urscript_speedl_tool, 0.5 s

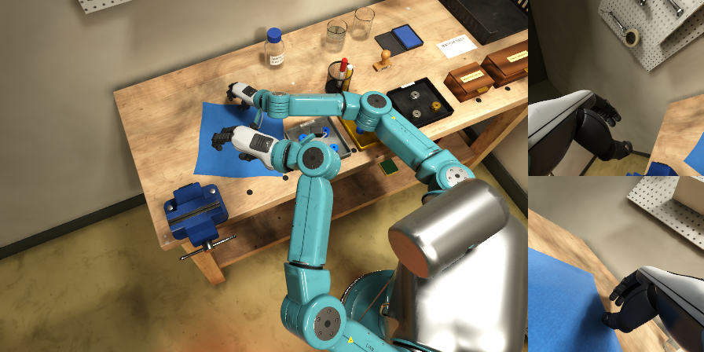R -125 1016 798, -32 90 31, -64 -45 62, 24, tips 16 28 124, 21 67 125, 4 67 125. L -91 710 427, -50 83 25, 79 56 -27, 40, tips 15 -19 124, 21 -75 125, 5 -75 126. Camera 1919, -3 89 45, 100 3 0

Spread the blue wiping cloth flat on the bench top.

speedl(in_tool([-0.084, 0.070, 0.034, -0.11, 0.00, 0.01]), a=5) # right
rq_move(180) # right
set_thumb([-0.002, -0.002, 0.001]) # right
set_index([0.000, 0.000, 0.000]) # right
set_middle([0.000, 0.000, 0.000]) # right
speedl(in_tool([0.000, 0.000, 0.000, 0.00, 0.00, 0.00]), a=5) # left
rq_move(146) # left
set_thumb([0.000, 0.000, 0.000]) # left
set_index([0.000, 0.000, 0.000]) # left
set_middle([0.000, 0.000, 0.000]) # left
